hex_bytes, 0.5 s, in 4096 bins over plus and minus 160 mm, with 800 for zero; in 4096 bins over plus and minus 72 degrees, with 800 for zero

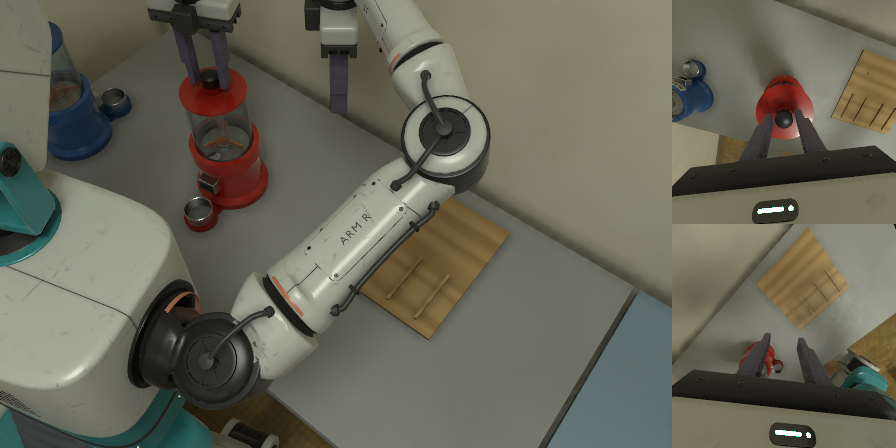R 2 658 686, 0 100 0, -1 0 -100, 50. L -214 712 777, -1 100 0, 97 1 -23, 42. Base. Camera 996, 0 83 56, 100 0 0

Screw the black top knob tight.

8008008008008008009C580B8007F98067FB1A0AC5800800800
